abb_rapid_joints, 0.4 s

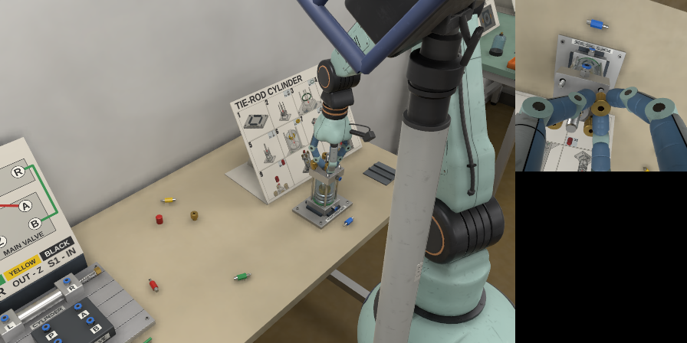R joints 13 13 123 1 40 -96, 383 -85 175, 0 0 -100, 12 99 0, 15, tips 0 -15 146, 13 7 147, -15 8 146. Torso joints 320. Base. Camera -307 653 916, 64 -47 -61, -60 -80 0
MoveAbsJ [12.6,13.0,122.6,1.3,40.5,-96.5], vmax, fine, tool0;
g_MoveTo 14.8;
Set_thumb [0.0,-15.1,146.4];
Set_index [12.6,7.1,146.8];
Set_middle [-14.6,8.0,146.1];
Set_torso [319.8];
Set_base [0.0,0.0,0.0];

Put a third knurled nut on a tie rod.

MoveAbsJ [12.6,14.2,123.0,1.4,38.9,-96.5], vmax, fine, tool0;
g_MoveTo 0.1;
Set_thumb [0.0,-10.0,144.3];
Set_index [6.6,3.1,143.8];
Set_middle [-8.5,4.9,143.1];
Set_base [0.3,-0.2,0.0];
